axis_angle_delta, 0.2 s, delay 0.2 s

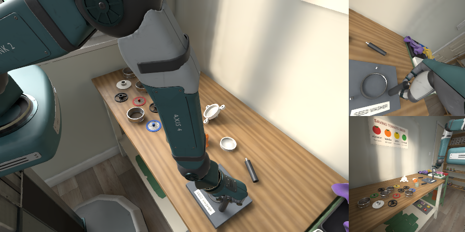R 507 -287 102, 0 0 -100, 83 -56 0, 8, tips 13 29 124, 17 61 126, 7 44 70. Camera 259 -436 718, 30 62 -72, 90 -43 0

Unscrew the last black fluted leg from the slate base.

position: 0.0 0.0 0.0; rotation: 0.65 -0.73 0.20 0.1; gripper: 1.5; thumb: 0.0 -0.4 0.0; index: 0.0 0.5 0.0; middle: 0.0 0.0 0.1
